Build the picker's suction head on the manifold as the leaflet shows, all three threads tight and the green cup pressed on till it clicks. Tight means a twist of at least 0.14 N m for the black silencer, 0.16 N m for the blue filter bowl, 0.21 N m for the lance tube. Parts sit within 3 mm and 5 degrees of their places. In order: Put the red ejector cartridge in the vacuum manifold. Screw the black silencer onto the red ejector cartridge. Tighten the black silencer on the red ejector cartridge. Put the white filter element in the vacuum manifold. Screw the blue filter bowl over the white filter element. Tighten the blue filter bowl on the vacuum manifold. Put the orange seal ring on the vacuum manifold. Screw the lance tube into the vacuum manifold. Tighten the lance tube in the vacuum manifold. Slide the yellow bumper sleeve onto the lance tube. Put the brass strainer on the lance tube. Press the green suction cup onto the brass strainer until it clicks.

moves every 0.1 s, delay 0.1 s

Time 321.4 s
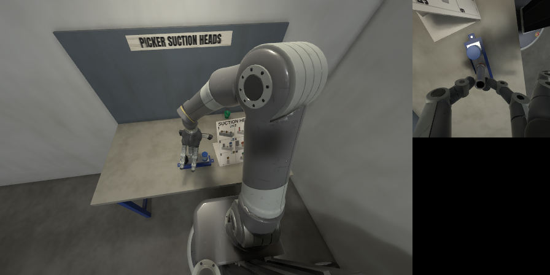C551 R484663360500600500478500402021t500476676i530621660m500520678r470622660e529527303 E493552

Rt500507496i500501499m500488494r500500499
Rt500516492i500498502m500475487r500496503
Rt500522490i500495504m500469484r500492506
Ri500493505r500492506
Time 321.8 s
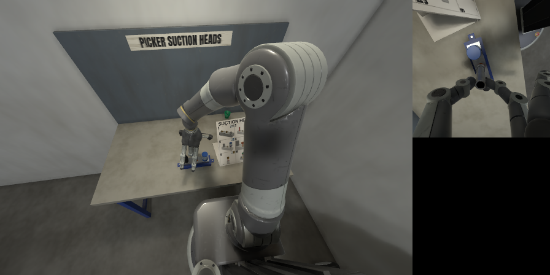C551 R484664360500600500478500402017t500477675i530619662m500517677r470620661e529527303 E493552

R500499500500506500500t500523490i500492506m500468484r500492506
R500499500500519500500t500523491i500492505r500492505
R500499500500532500500i500492505r500492505
R499499500500542500500t500522491i500495503r500492505
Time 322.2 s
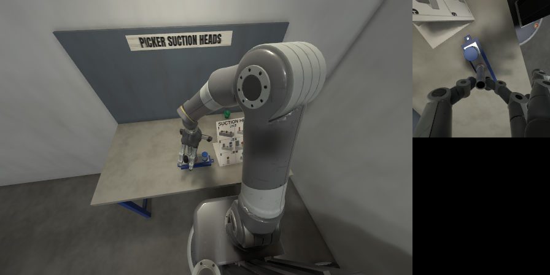C551 R484664360500600500459500409016t500478675i530609669m500517677r470610668e528527303 E493552

R499499500500549500500i500494503r500492505
R499499500500551500500i500494503r500492505
R499499500500551500500r500491504
R499499501500551500500i500495503r500494503
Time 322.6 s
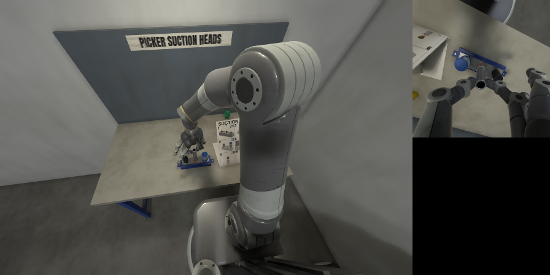C551 R484664360500600500408500461016t500478675i530601673m500517677r470600674e526527301 E493552

R500499501500551500500i500495502r500496502
R500499500500551500500
R500499500500551500500
R499499500500551500500i500498501r500499500
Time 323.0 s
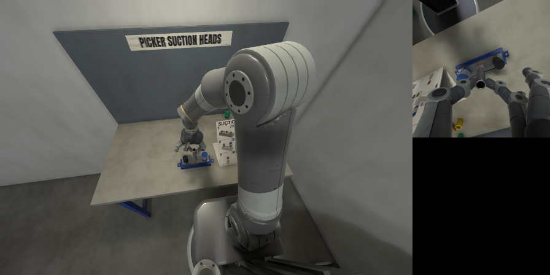C551 R484664361500600500408500538016t500478675i530596676m500517677r470595676e523527300 E493552

R499499500500551500500
R500499500500551500500
R500500500500546500500
R500500500500536500500
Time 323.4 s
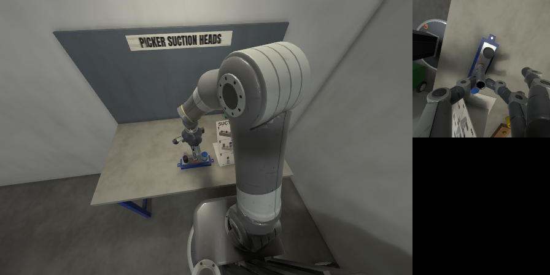C551 R484664361500600500461500592016t500478675i530594676m500517677r470594676e521527299 E493552

R499499500500527500500
R499499500500519500500
R499499500500511500500
R499499500500504500500
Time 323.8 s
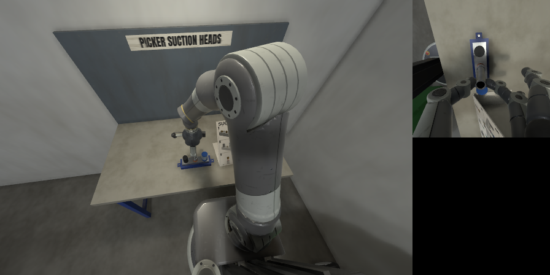C551 R484664361500600500499500600016t500478675i530594677m500517677r470594676e519527298 E493552

hold
hold
R500499500500507500500
R500499500500516500500
